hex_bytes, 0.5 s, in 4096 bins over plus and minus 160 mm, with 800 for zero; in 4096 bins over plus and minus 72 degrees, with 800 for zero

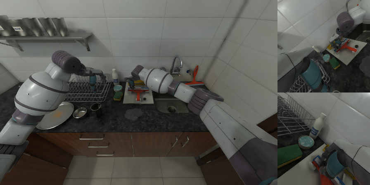R -63 569 707, -1 100 -1, -33 0 94, 18, tips 21 40 152, 33 77 154, 8 78 154. L -273 400 508, 0 100 0, -26 0 -97, 86, tips 21 -5 153, 30 -111 155, 6 -112 154. Base. Head 0 42. Camera 645, 0 67 74, 100 0 0

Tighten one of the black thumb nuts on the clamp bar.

80B8017F07FD801BD9FA87FA7AD81A80D82A80F80482E80E800800800800800800461800800800800800800800800800800800800800800
